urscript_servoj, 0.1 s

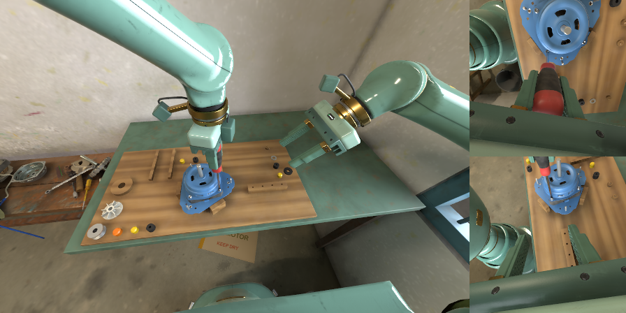R joints 74 67 -55 124 -87 81 -62, 401 -167 247, -1 71 -71, 100 1 -1, 58. L joints 153 -3 -136 105 165 -58 147, 414 10 230, 0 0 -100, 95 -32 0, 29. Torso joints 288. Base. Camera 164 -9 520, 65 -7 -75, -11 -99 0
servoj([1.2895, 1.1777, -0.9542, 2.1645, -1.5224, 1.4193, -1.0820]) # right
rq_move(120) # right
servoj([2.6717, -0.0487, -2.3739, 1.8311, 2.8818, -1.0123, 2.5577]) # left
rq_move(188) # left
set_torso([0.288])
set_base([0.000, 0.000, 0.0000])

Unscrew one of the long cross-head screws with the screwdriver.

servoj([1.2872, 1.1760, -0.9565, 2.1632, -1.5245, 1.4176, -1.0822]) # right
servoj([2.6159, 0.0156, -2.2989, 1.8328, 2.7828, -1.0822, 2.5177]) # left
rq_move(255) # left
set_torso([0.289])
set_base([0.000, 0.000, -0.0001])
